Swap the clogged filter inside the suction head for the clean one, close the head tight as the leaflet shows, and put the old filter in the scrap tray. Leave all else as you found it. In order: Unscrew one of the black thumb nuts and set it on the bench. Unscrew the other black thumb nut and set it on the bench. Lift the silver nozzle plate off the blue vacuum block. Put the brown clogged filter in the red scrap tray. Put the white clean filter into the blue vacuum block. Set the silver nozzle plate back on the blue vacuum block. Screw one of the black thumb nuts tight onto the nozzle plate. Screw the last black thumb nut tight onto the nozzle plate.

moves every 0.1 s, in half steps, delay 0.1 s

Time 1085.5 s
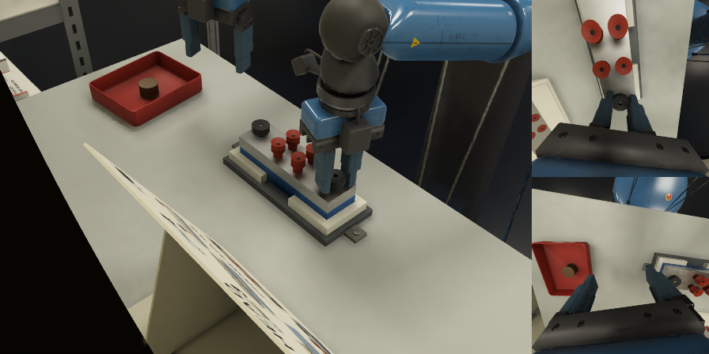C542 R486626455500600500586500449085e539590509 L528639397500600500595500532027e601589428

L501506498500532500500
L501506498500530500500
L501506498500530500500
L501506498500530500500
L503506499500530500500
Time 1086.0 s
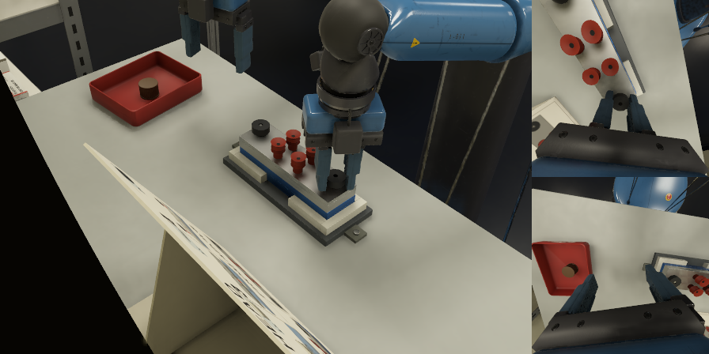C542 R486626455500600500586500449085e539590509 L528639396500600500600500504027e601589428

L503506499500530500500
L501506498501532498500
L501506498500532500500
L501506498500530500500
L501506498500522500500
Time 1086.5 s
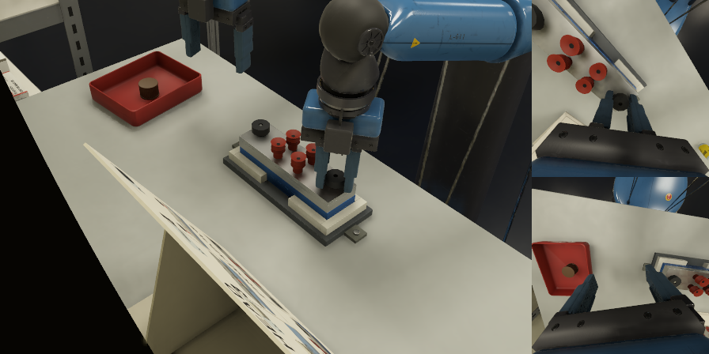C542 R486626455500600500586500449085e539590509 L528639396500600500597500474027e601589428

L501506498500512500500
hold
hold
L501506498500504500500
L501506498500532500500
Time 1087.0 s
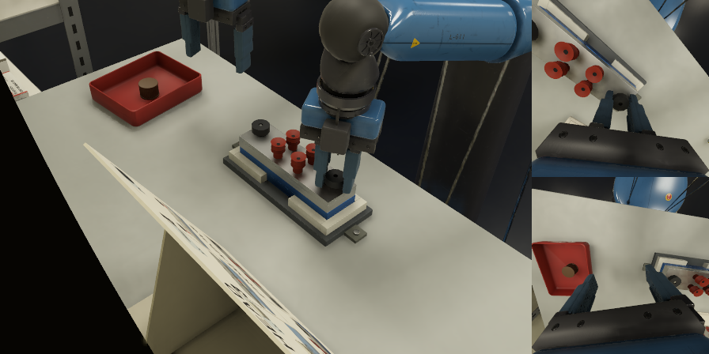C542 R486626455500600500586500449085e539590509 L528639396500600500594500467027e601589428

L501506498500562500500
L501506498500574500500
L501506498501576498500
L501506498501576498500
L501506498500576500500
